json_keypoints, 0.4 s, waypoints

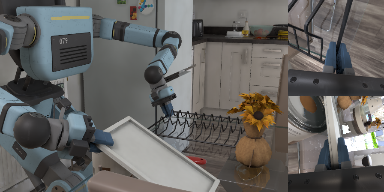R 684 -636 897, 57 75 -32, 48 1 88, 11. L 590 18 784, 42 0 -91, -91 0 -42, 6. Camera 1114 -1322 1201, -42 88 -23, 90 43 0
{"right": {"points": [615.0, -726.4, 935.8, 676.2, -636.1, 883.3, 691.3, -635.8, 910.8]}, "left": {"points": [539.1, 18.5, 893.1, 578.1, 18.4, 778.9, 601.3, 18.4, 789.7]}}

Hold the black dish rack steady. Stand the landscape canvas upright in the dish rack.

{"right": {"points": [615.7, -726.3, 954.6, 679.5, -636.0, 907.0, 689.2, -635.8, 924.5]}, "left": {"points": [539.1, 18.3, 893.5, 580.6, 18.2, 780.5, 598.8, 18.1, 789.0]}}
